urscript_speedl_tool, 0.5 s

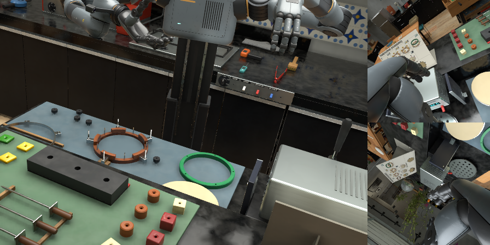R -42 278 1066, 65 -55 -52, 46 83 -30, 96, tips 17 -13 122, 29 106 123, 6 107 125, -18 107 121. L 299 282 1047, 0 100 0, 12 0 99, 96, tips 17 13 122, 29 -106 123, 6 -107 125, -18 -107 121. Base. Camera 815, 7 48 88, 99 -14 0

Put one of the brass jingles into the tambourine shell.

speedl(in_tool([0.283, 0.179, -0.447, 0.49, 2.74, 1.44]), a=5) # right
rq_move(0) # right
set_thumb([0.000, 0.000, 0.000]) # right
set_index([0.000, 0.000, 0.000]) # right
set_middle([0.000, 0.000, 0.000]) # right
set_ring([0.000, 0.000, 0.000]) # right
speedl(in_tool([0.000, 0.000, 0.000, 0.00, 0.00, 0.00]), a=5) # left
rq_move(0) # left
set_thumb([0.000, 0.000, 0.000]) # left
set_index([0.000, 0.000, 0.000]) # left
set_middle([0.000, 0.000, 0.000]) # left
set_ring([0.000, 0.000, 0.000]) # left
set_base([0.000, 0.000, 0.000])
